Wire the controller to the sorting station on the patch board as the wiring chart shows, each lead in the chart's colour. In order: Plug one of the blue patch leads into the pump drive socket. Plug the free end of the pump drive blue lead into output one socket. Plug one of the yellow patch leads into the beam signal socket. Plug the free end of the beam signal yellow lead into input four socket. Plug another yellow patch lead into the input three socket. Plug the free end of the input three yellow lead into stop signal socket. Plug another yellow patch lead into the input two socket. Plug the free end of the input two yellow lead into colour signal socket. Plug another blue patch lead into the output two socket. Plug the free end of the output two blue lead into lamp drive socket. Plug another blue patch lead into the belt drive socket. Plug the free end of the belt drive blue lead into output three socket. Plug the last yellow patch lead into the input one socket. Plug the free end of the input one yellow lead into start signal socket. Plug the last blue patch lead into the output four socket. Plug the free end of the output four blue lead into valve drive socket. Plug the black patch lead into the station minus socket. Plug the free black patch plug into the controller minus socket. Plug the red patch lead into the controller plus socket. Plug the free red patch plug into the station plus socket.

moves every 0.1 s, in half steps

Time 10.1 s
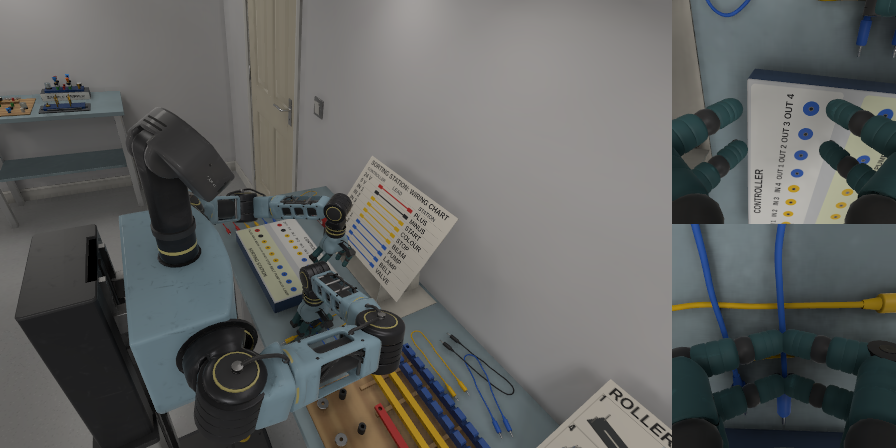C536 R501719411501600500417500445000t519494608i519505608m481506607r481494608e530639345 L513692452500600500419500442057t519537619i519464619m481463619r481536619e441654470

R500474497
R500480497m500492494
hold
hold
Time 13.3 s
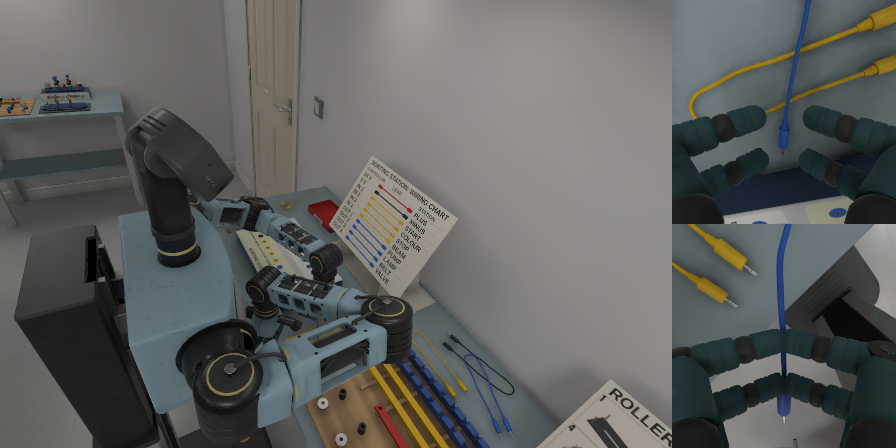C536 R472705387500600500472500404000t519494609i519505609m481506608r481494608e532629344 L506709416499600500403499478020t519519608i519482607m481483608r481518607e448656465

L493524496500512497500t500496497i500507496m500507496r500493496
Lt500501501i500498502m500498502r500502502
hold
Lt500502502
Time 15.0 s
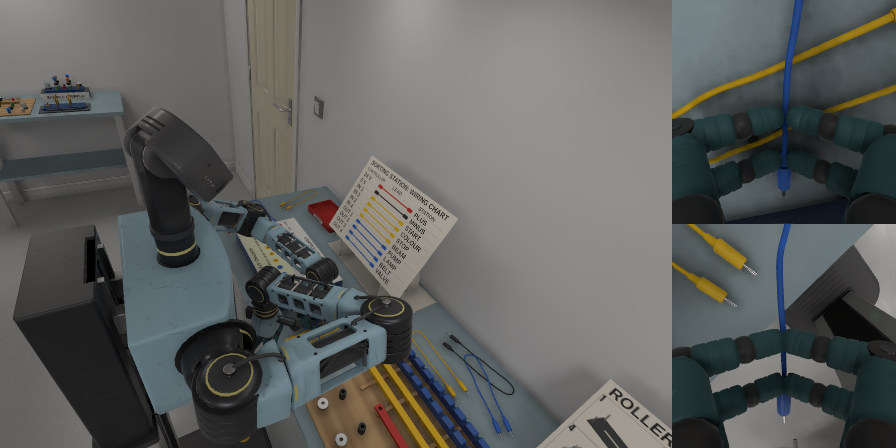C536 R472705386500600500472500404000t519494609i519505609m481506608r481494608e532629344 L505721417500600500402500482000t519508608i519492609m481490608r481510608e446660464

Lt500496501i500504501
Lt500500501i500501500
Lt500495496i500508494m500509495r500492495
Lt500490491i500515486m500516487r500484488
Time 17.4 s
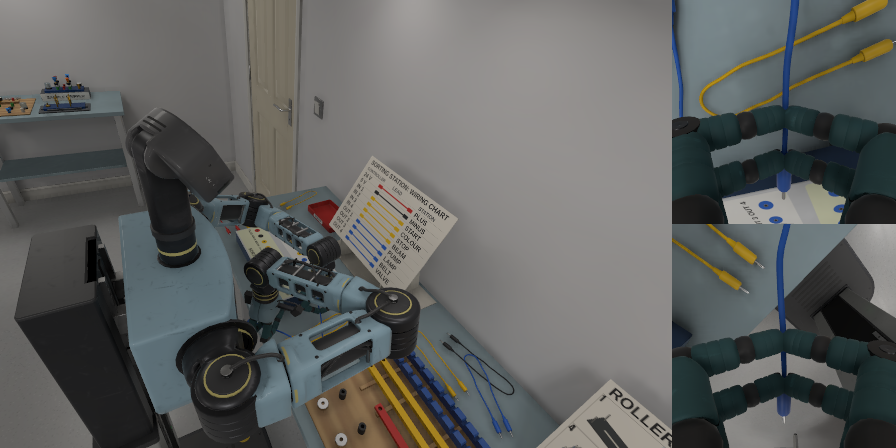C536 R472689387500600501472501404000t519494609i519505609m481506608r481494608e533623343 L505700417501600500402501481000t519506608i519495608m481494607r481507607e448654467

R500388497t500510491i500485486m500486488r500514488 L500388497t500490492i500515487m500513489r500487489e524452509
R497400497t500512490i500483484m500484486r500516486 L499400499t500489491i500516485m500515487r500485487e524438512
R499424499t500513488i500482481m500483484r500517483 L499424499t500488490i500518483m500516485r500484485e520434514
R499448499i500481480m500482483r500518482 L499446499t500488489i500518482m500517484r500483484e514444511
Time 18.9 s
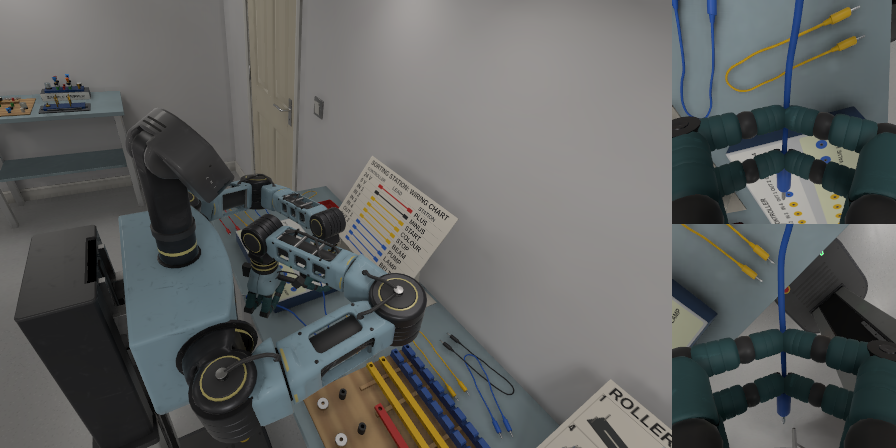C536 R473670389502600502474502404000t519494609i519505609m481506608r481494608e533613342 L506682417501600498402500478000t519506608i519495609m481494608r481507607e452640470

R502494565518476481500 L516504526480476489500
R502492585527464471500t500508494i500488490m500490492r500511491 L522506535470468485500
R504490600536452462500t500509493i500486488m500488490r500513489 L527506542461462480500t500493495i500511491m500509493r500491493
R503490605543444455500t500511491i500484486m500486488r500514487e459458538 L527508544457458476500t500492493i500512489m500511491r500489491
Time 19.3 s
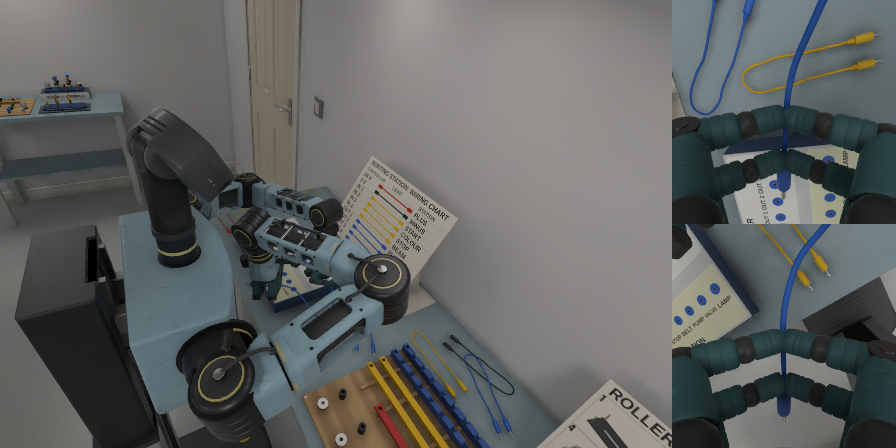C536 R474669405517597520498520402000t519494609i519505609m481506608r481494608e528610349 L510683423512597480409503459000t519506608i519495609m481494608r481507607e442642474

R504490603547440453500t500512490i500483484m500484486r500516485 L527508544455454472500t500490492i500514487m500512489r500487489
R508490596548438452500t500513489i500482482m500483484r500517483 L527506544455454469500t500489491i500516485m500514487r500486487
R518488589548436452500t500513488i500481480m500482482r500518482 L525504543455454466500t500488490i500517483m500516485r500484485
R536488570549436450500 L524502545457456464500t500487489i500519481m500517483r500483483
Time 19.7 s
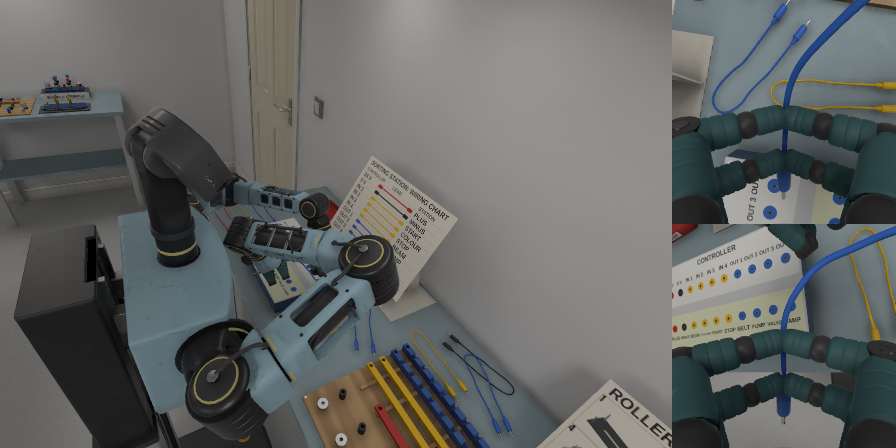C536 R476667423529579553542540418000t519495608i519505609m481506608r481494608e522603353 L516684431537585462424504435000t519505608i519495608m481494607r481507607e426645478

R559488539549436450500 L521496545456456462500
R578490505549436450500 L517488543458458460500
R587492472548438452500 L513480542459458456500
R586494452548438452500 L505470541462460453500
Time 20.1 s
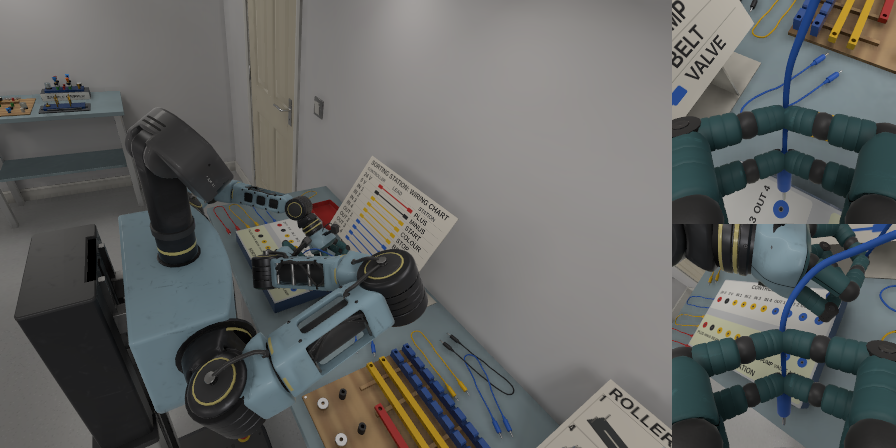C536 R490665425522551583579540455000t519495608i519504609m481506608r481494608e530600341 L519681439566561456444500417000t519505608i519495608m481494607r481507607e410644478

R585492442545438452500 L497460538463462449500
R582494440544442453500 L491454533469466449500
R576496443538448459500 L488454527475472454500
R571496448533454465500e522582337 L488456522480476460500
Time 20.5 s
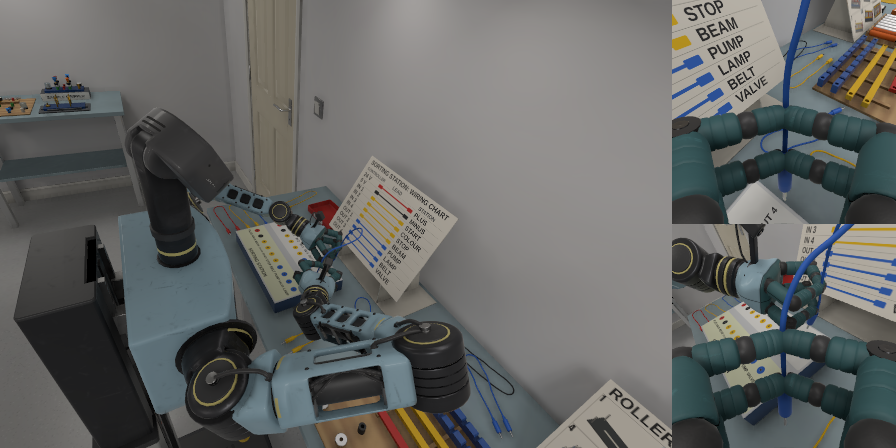C536 R504662416500524597597523494000t519495608i519504609m481506608r481494608e540607313 L518672445587531462461498408000t519505608i519495608m481494607r481507608e397639477

R565498454529462469500e505596348 L489460517485482466500e458530477
R561498459523470475500 L488464516491486472500e462542473
R557500463519476480500 L489466514494488478500e467548471
R556502467515480481500e478568421 L488470513497490480500e469550468
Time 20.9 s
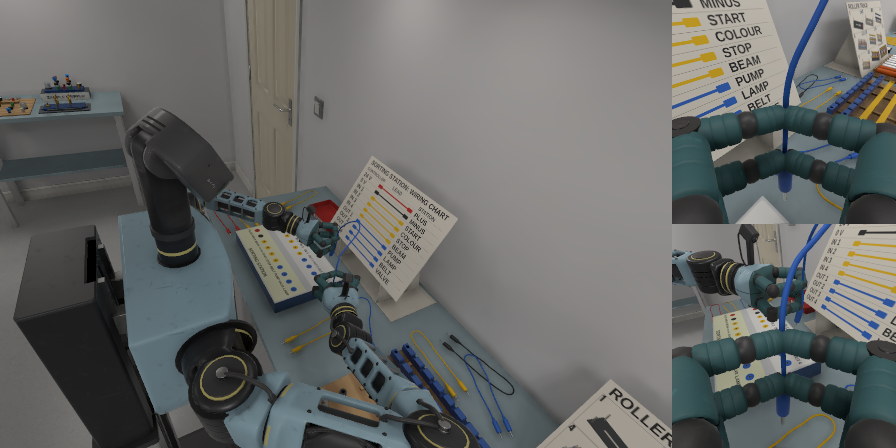C536 R513661409484511598599508515000t519495608i519504609m481506608r481494608e539622289 L517666449594514469468498405000t519505608i519495609m481494607r481507607e390644473

R552504472512484484500e483530454 L489472512497492483500
R542502476510486487500e495496479 L490476510500494486500
R524500484t500512490i500482483m500483484r500517484e498484496 L493484507
Rt500510492i500485486m500486487r500514487e500490500 Lt500490491i500516485m500514487r500485487
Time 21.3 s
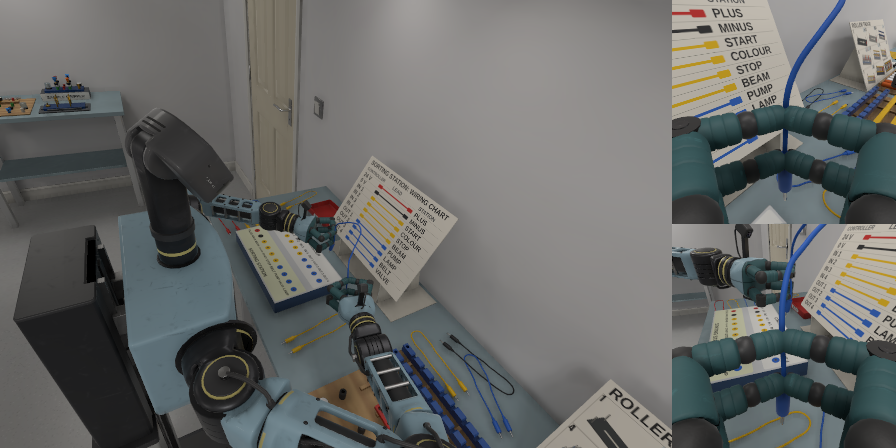C536 R520662405477507597597500523000t519495608i519504609m481506608r481494608e537625283 L515662451596508472471500404000t519505608i519495609m481494607r481507608e387650469

R500498497t500508494i500488490m500489491r500511491 Lt500492494i500513489m500510491r500489491
Rt500506496i500490492m500492493r500509493 L497498497t500494496i500510492m500507494r500492494
hold
Li500510492
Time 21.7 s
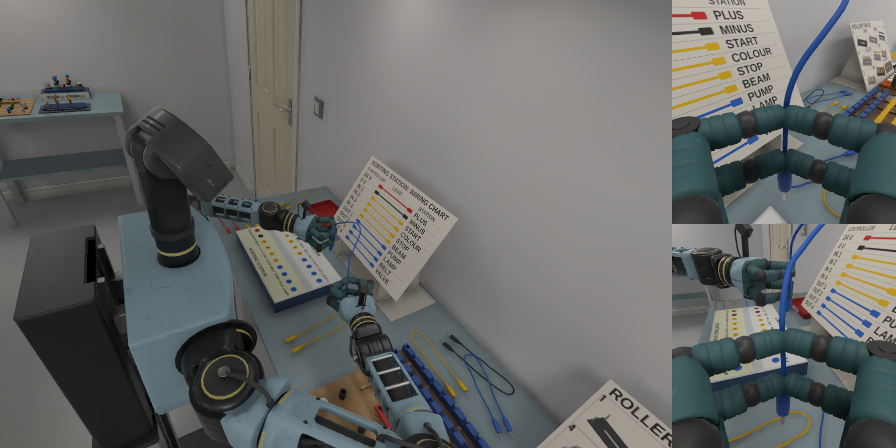C536 R520662405477507597597500523000t519494609i519505610m481506608r481494608e537624283 L515662451596507472472500404000t519505608i519495609m481494607r481507608e386650469

Rm500491493 Lm500508494
hold
hold
R497498500
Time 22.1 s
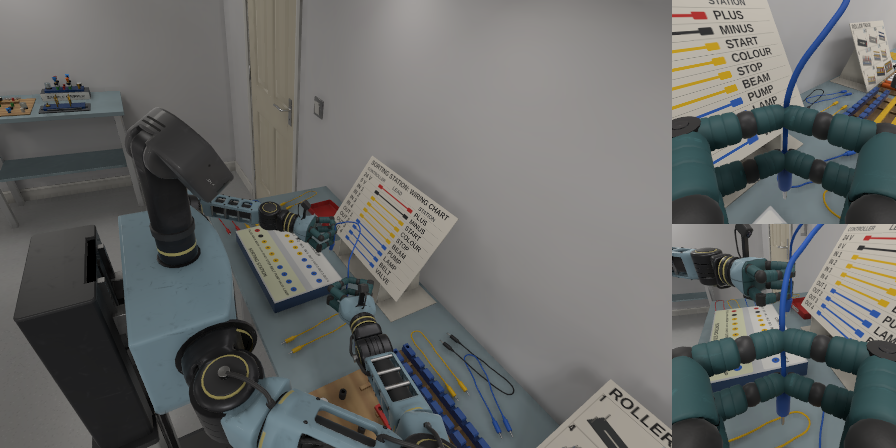C536 R520662405477507597597500523000t519494609i519505610m481506608r481494609e537624283 L515662451596507472472500404000t519505608i519495609m481494607r481507608e386650469

hold
Rt500507495
hold
hold
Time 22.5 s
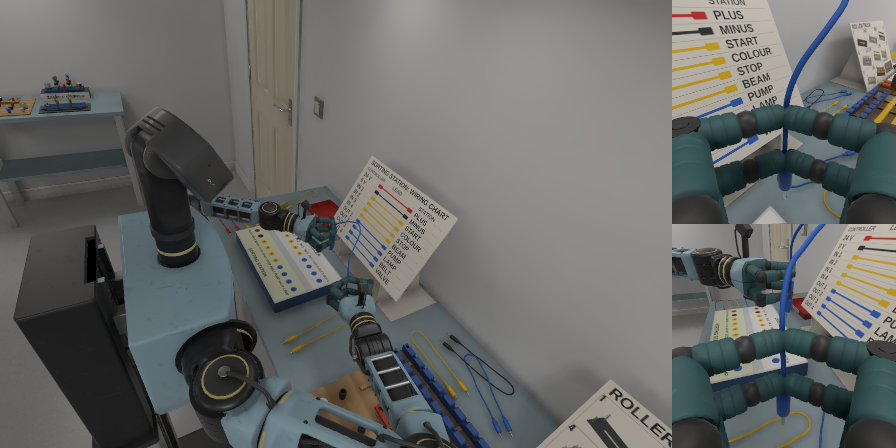C536 R520662405477507597597500523000t519494609i519505610m481506608r481494609e537625283 L515662451596507472472500404000t519505608i519495609m481494607r481507608e386650469

hold
hold
hold
hold
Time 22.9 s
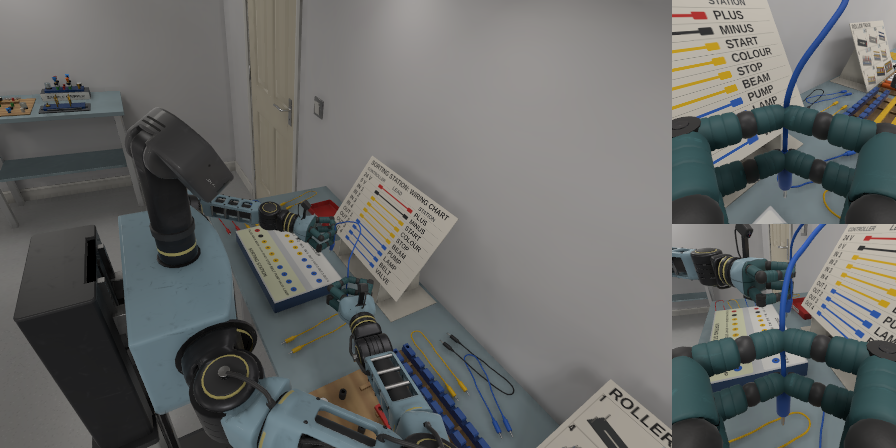C536 R520662405477507597597500523000t519494609i519505610m481506608r481494609e537625283 L515662451596507472472500404000t519505608i519495609m481494607r481507608e386650469

B499504501
B497516502
B494531504
L489500509 B492542506
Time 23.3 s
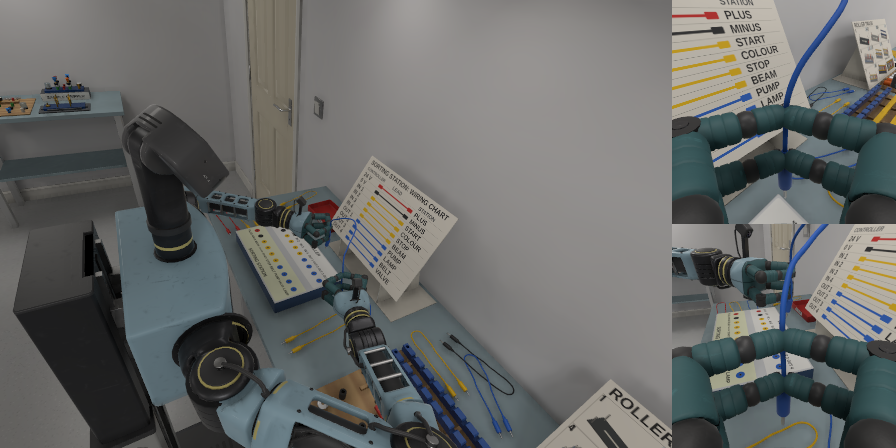C536 R515662412476507597597500524000t519494609i519505610m481506608r481494609e534625289 L510662457596508472472500404000t519505608i519495609m481494608r481507608e382650473

B491546507
B492543506
B494531504
B497515502
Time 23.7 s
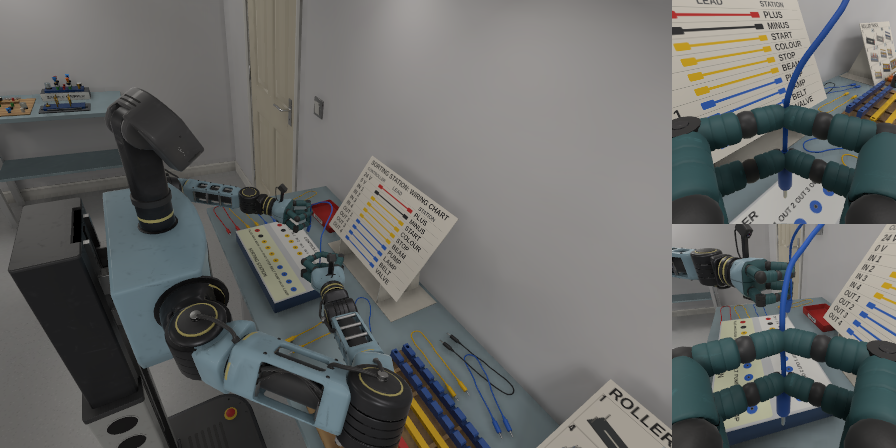C536 R502662428475508596597500525000t519494609i519505610m481506608r481494609e524624304 L496662473596507474474499403000t519505608i519495609m481494608r481507608e368650486

hold
hold
hold
hold
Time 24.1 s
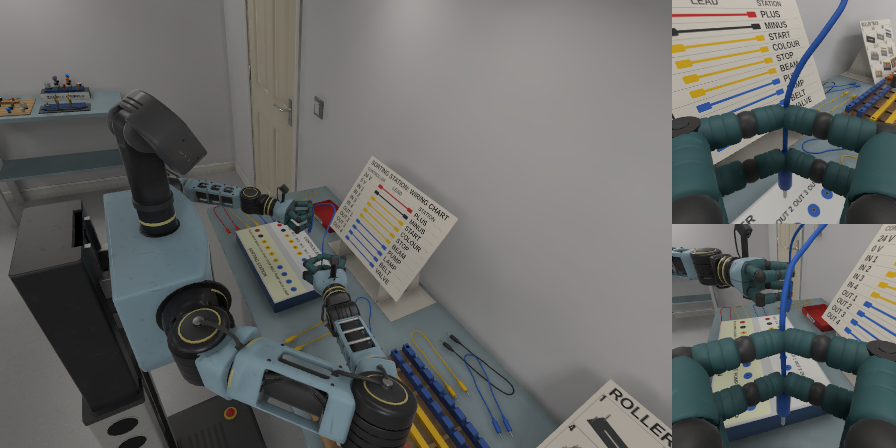C536 R503662426475507597597500525000t519494609i519505610m481506608r481494609e523624305 L497662471596508474474500403000t519505608i519495609m481494608r481507608e368650486

hold
hold
hold
hold
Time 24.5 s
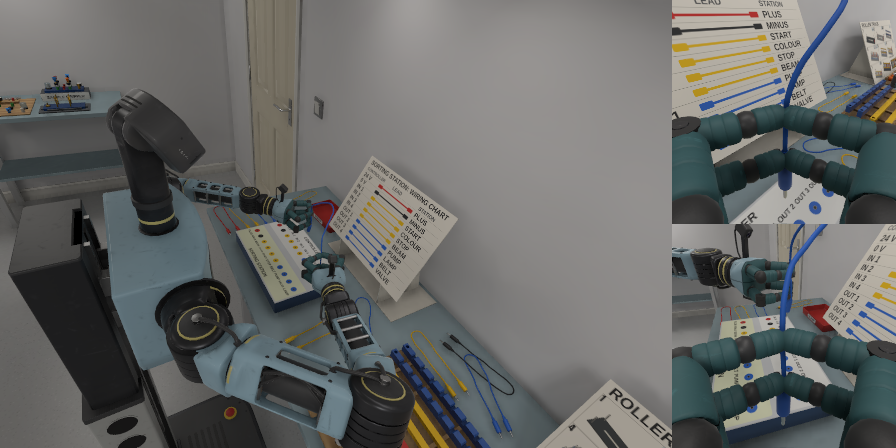C536 R503662427475507597597500525000t519494609i519505610m481506608r481494609e523625305 L497662472596507474474500403000t519505608i519495609m481494608r481507608e368650486

hold
hold
R489502503 L487510502500500497500
R482508508 L473522505501500496500e476542461
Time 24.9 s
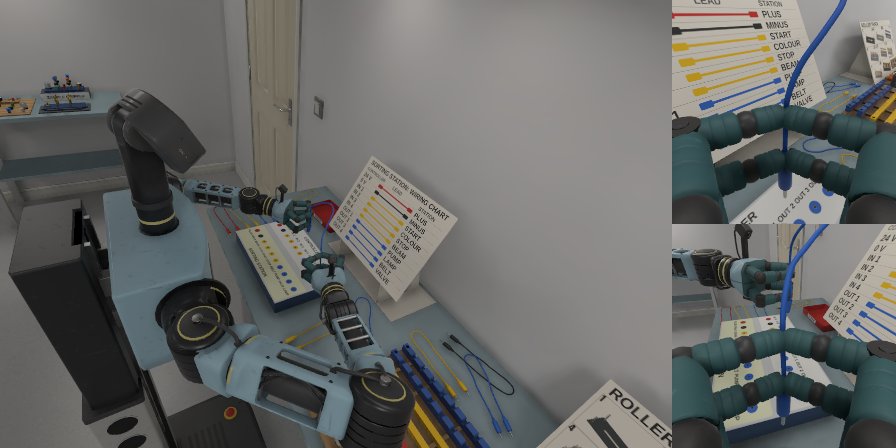C536 R502662427475507597597500525000t519494609i519505610m481506608r481494609e523625305 L496663472596507474474500404000t519505608i519495609m481494608r481507608e367651486

R471514514 L451542511501500493500
R460522520 L434560517501500493500
R447528527 L427582519501500499500t500492494i500512489m500510492r500489491
R437534534 L437594517500500506500t500491493i500514487m500512490r500487489
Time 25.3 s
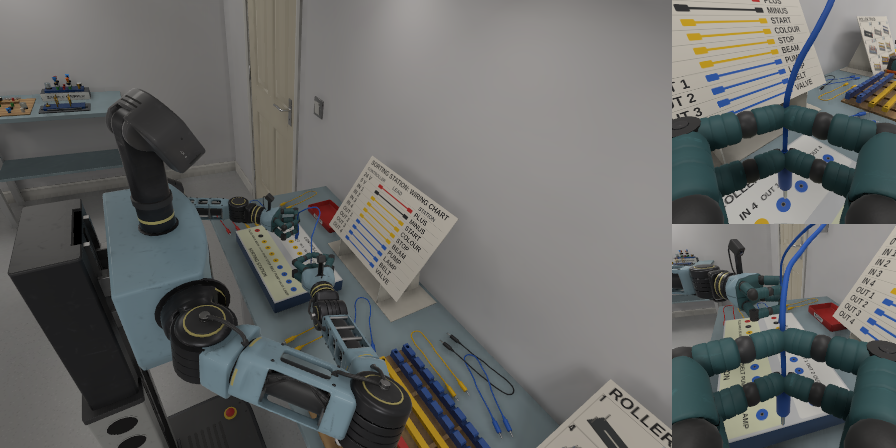C536 R495666431475507596597500525000t519494609i519505610m481506608r481494609e524632308 L485674475596504474474502403000t519505608i519495609m481494608r481507608e359662472

R433536536t500508494i500487489m500489491r500511490e501566542 L483584503t500490492i500516485m500514488r500485487
R433536536t500509492i500485486m500487489r500513488 L532564492499500504500t500489490i500517483m500515486r500484485
R443532531t500511491i500484484m500486487r500515486 L562538484t500488489i500519481m500517484r500482483
R453528527t500512490i500482482m500484485r500517484 L563520483500500503500t500487488i500520479m500518482r500482481
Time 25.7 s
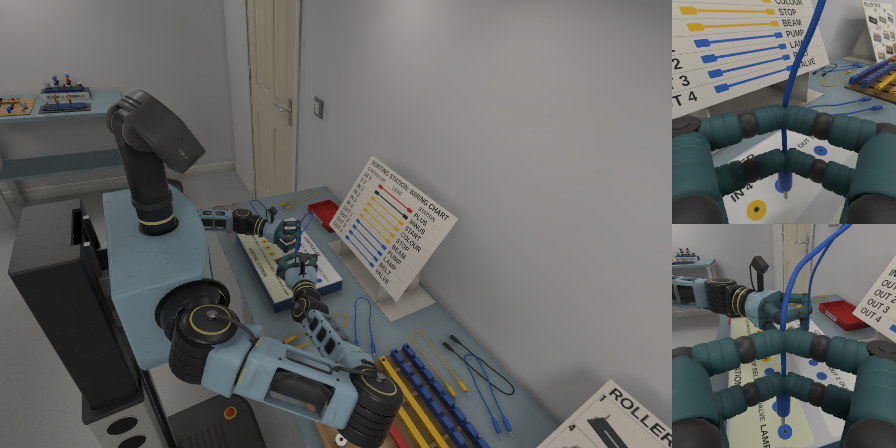C536 R485672437475507597597500525000t519495609i519505610m481506608r481494609e524642317 L488685475596506474474500403000t519505608i519495609m481494608r481507608e363669468

R464520518t500513488i500481480m500482482r500518481 L552510483
R471512511t500512489i500481481m500483483r500518482 L541504486i500519480e536502526
R483506503t500510492i500485486m500486488r500514487 L524500489
Rt500507495i500488490m500490492r500511491
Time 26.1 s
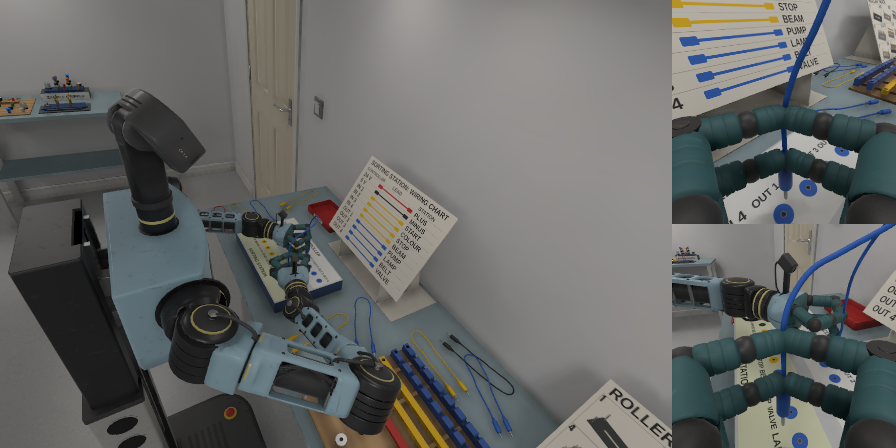C536 R480675440475507597597500525000t519495609i519505609m481506608r481494609e524644322 L497686472596507474474500403000t519505608i519495609m481494608r481507608e369670472

R499500499t500506495i500489491m500491493r500510492 Lt500488490i500518482m500516485r500483484
Lt500491493i500515487m500513489r500486488
Ri500489491 Lt500493495i500511491m500509493r500490492
Rt500507495 L499500499t500494496i500510492m500508494r500491493
L492508503
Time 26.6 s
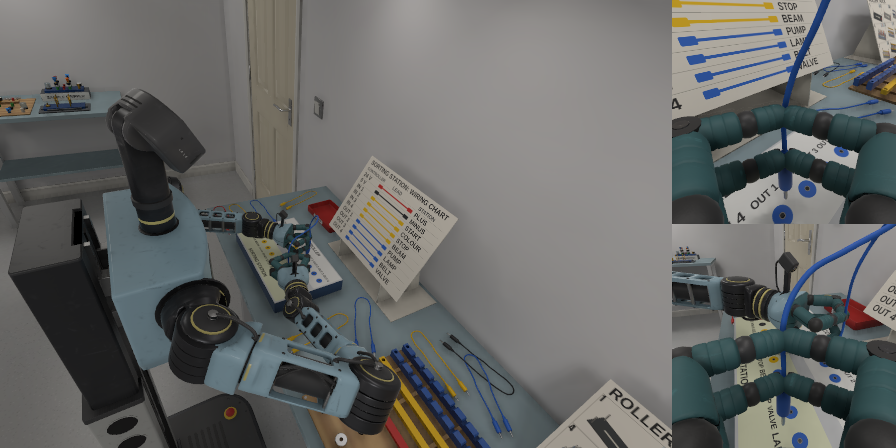C536 R480675440475507597597500525000t519494609i519505610m481506608r481494609e524644322 L497686472596507474474500403000t519506609i519495610m481494608r481507609e369670473

L485518508
L486520506i500511491
L496518502
L504514498
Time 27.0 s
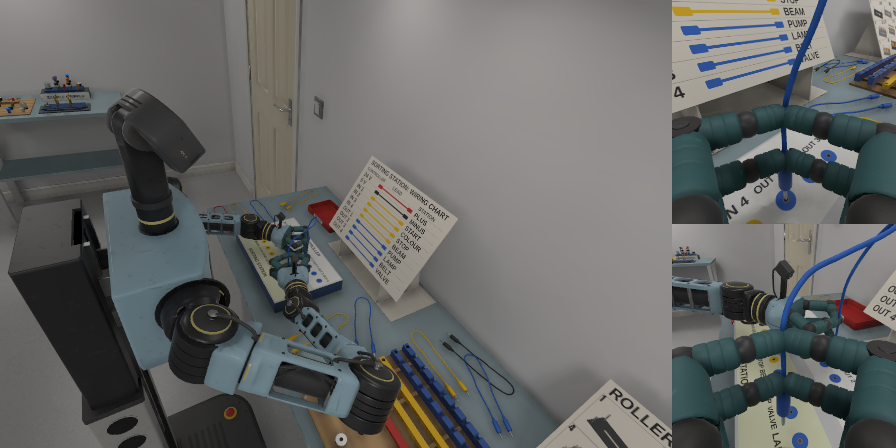C536 R479675440475507597597500525000t519495609i519505610m481506608r481494609e524644322 L495689474596507474474500403000t519506609i519495610m481494608r481507609e369672470

L506512497
L500510497
L496508499
L490506499
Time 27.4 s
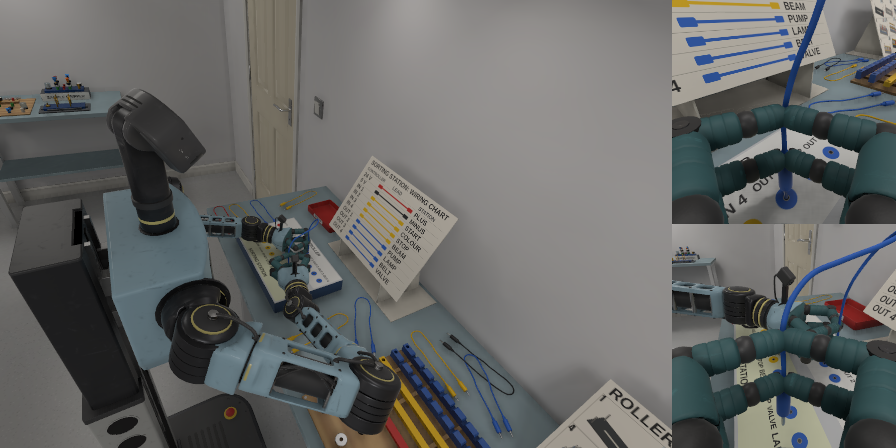C536 R480675440475507597597500525000t519495609i519505610m481506608r481494609e524644322 L496691473596507474474500403000t519506609i519495610m481494608r481507609e370673469

L484506499
L484510499t500492494i500513489m500510492r500489491
L489514500t500491493i500515487m500512490r500487489
L494520500t500489491i500516484m500514487r500485486
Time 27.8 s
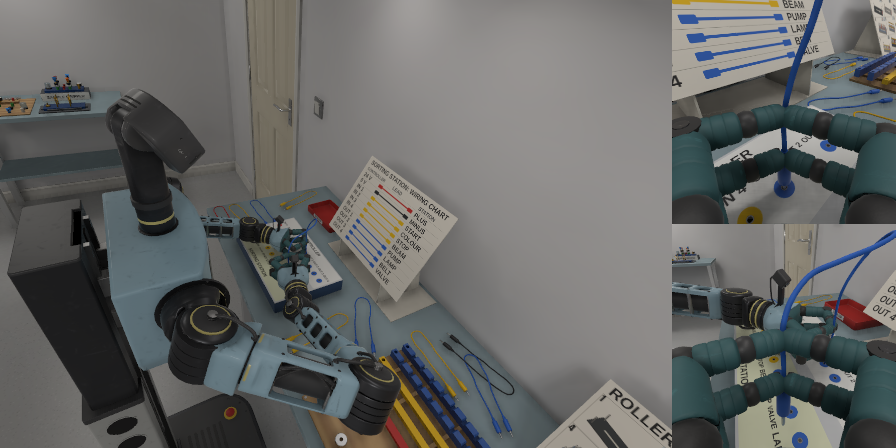C536 R480675440475507597597500525000t519494609i519505610m481506608r481494609e524644322 L494693473596507474474500403000t519506609i519495610m481494608r481507609e368673468

L496522499t500488490i500518482m500516485r500484484
L496524499t500487488i500519480m500518482r500482482
L497526500i500520479m500518481r500481481
L499520501
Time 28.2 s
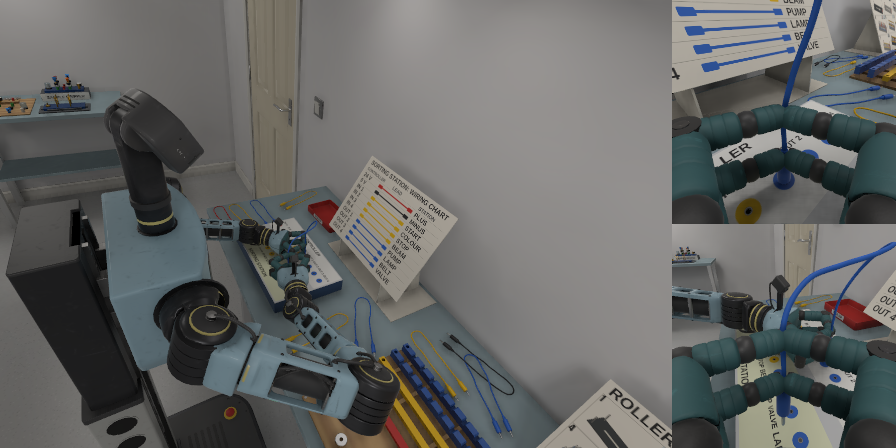C536 R479675440475507597597500525000t519494609i519505610m481506608r481494609e524644323 L493694473596507474474501404000t519505608i519495610m481494609r481507609e369675466

hold
hold
hold
L500512500
L500506500
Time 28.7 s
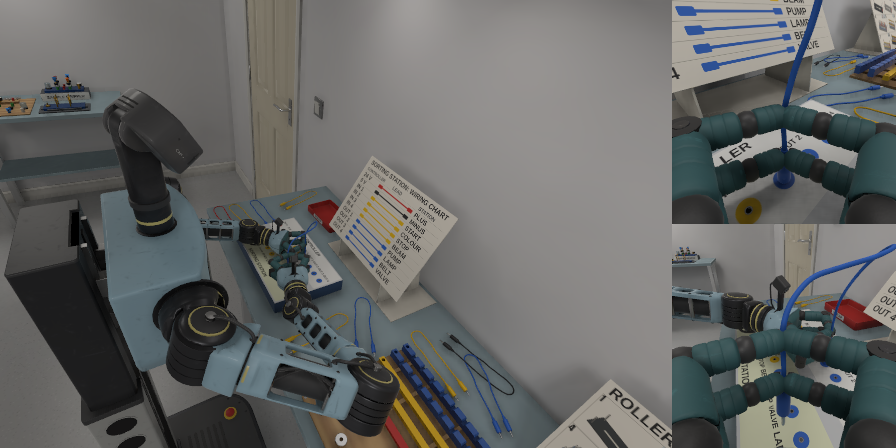C536 R479675440475507597597500525000t519494609i519505610m481506608r481494609e524644323 L493695473596507474474501404000t519505608i519495610m481493609r481507609e369675467

L500500500
L499496499
hold
L499498499m500518481
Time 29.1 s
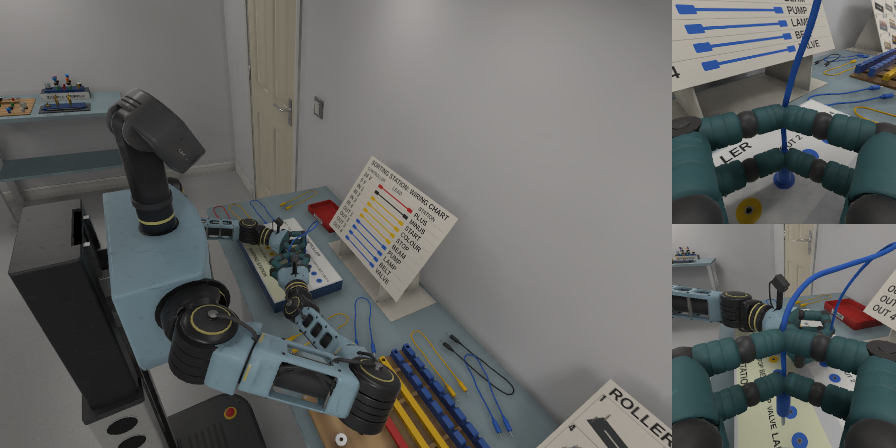C536 R480675440475507597597500525000t519494609i519505610m481506608r481494609e524644323 L493695474596508474474500403000t519505608i519495610m481493609r481507609e368674467

Lt500492492i500514485m500513487r500486487
Lt500502498i500501495m500502496r500497496
Lt500509501i500491499m500493500r500506500
Lt500510501i500490500m500491500r500508500
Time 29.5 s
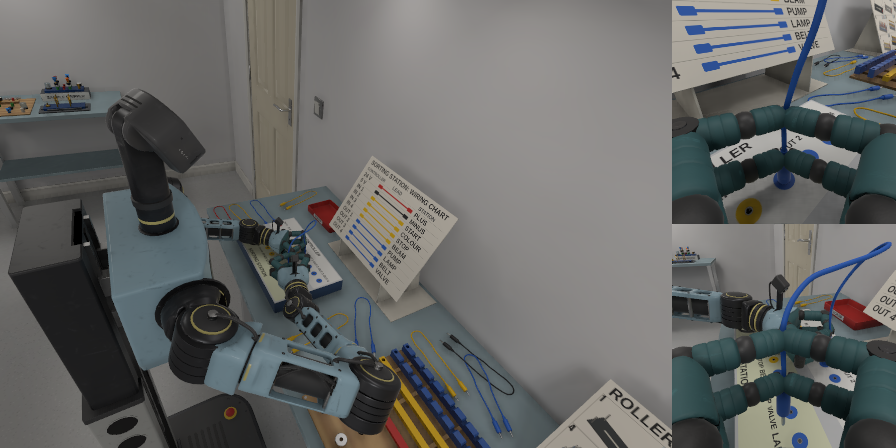C536 R480675440475507597597500525000t519494609i519505610m481506608r481494609e524644322 L493694474596507474474500403000t519506607i519494608m481493608r481507608e368674467

Lt500509502i500489501m500490501r500509501
L499500499t500503501i500495501m500495501r500505501
hold
Lt500506500i500494500m500494500r500506500
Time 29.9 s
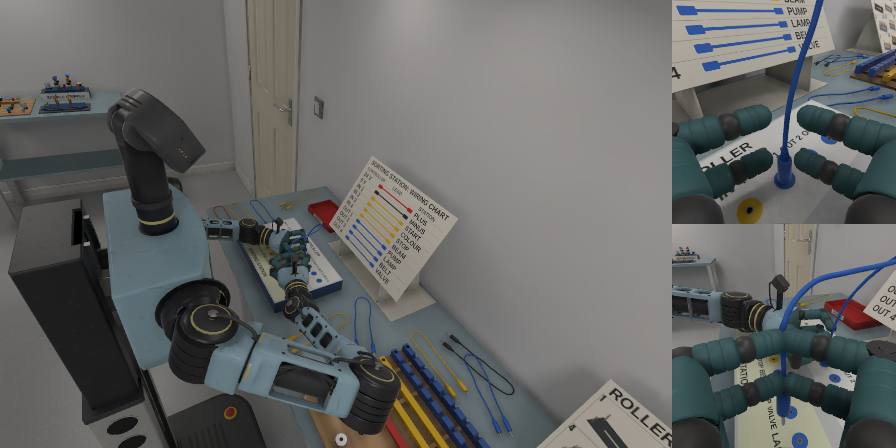C536 R480675440475507597597500525000t519494609i519505610m481506608r481494609e524644322 L493694474596507474474500403015t519515609i519484609m481484609r481515609e368674467

L492498500t500515505i500485506m500485506r500516506
L484496502t500525516i500473520m500473520r500527520
L477494503t500529521i500473521m500473521r500527521
R497498497 L473494505e482488499
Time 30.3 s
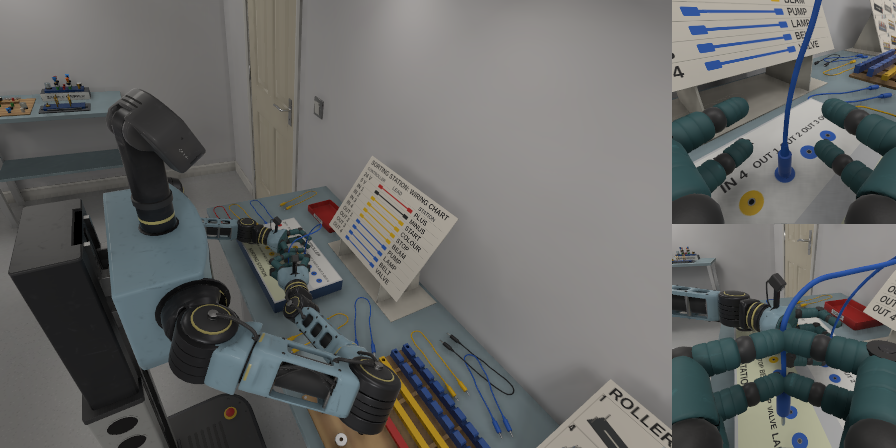C536 R480675440475507597597500525000t519494609i519505610m481506608r481494609e524644322 L491694474596507474474500403060t519539624i519463625m481462625r481537625e367673466

R495494490 L469492507i500487506m500487506r500513506
R491490480 L466490507m500494502
R484484468 L462486508
R478486462 L456482508
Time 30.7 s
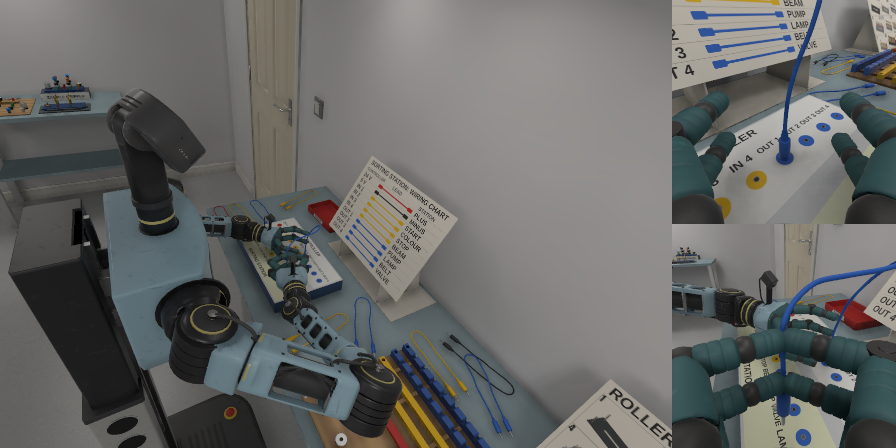C536 R478673438475507597597500525000t519494609i519505610m481506608r481494609e524643320 L485693476596507474474500403084t519550631i519450631m481450631r481550631e362671465

R481506485 L451480511
R489532520t500508493i500487488m500489491r500512490 L444476513
R499550554t500507495i500489491m500491493r500510492 L437470517e460480470
R502552571t500508494i500488490m500490492r500511491 L428462520e456482459
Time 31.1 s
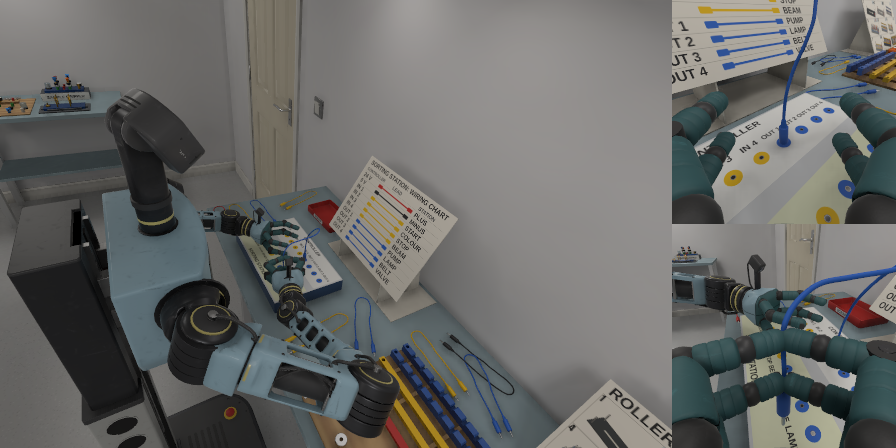C536 R476677439475507597597500525000t519494609i519505610m481506608r481494609e524646323 L476688478596508474474500403084t519550631i519450631m481450631r481550631e355666462

R502544571t500509493i500486487m500488490r500512489 L417452521e457488440
R498534564500500500500t500510491i500484485m500486488r500514487 L411442521e463496429
R496522554t500511490i500483483m500485486r500516485 L426448523e476500441
R494516547t500512489i500481481m500483484r500518483 L444458527e490508461
